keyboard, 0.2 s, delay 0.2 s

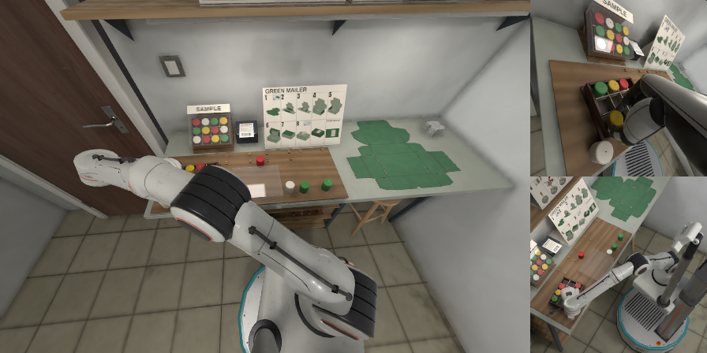R -373 628 414, 0 100 -1, 66 1 75, 19, tips 21 39 176, 21 95 178, 9 64 89, -14 61 79, -31 59 73. Camera 697, 0 81 59, 100 0 0

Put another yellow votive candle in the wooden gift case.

> z4 thumb 0 -2 0 index 0 1 0
